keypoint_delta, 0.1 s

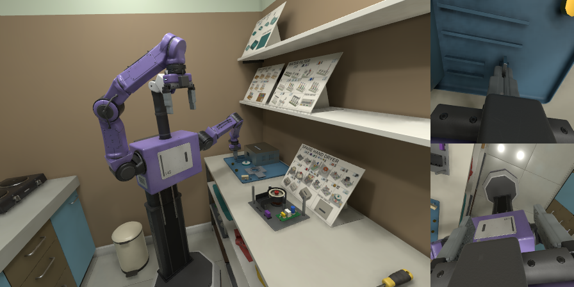R -134 84 743, 1 100 0, -71 0 -70, 94. L 128 653 1629, 0 100 0, -97 0 -23, 4. Base. Camera 682, -2 30 95, 100 8 0

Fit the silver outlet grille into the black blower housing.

R500500500500500500500500500 L500492500505500501496501499 B500500500
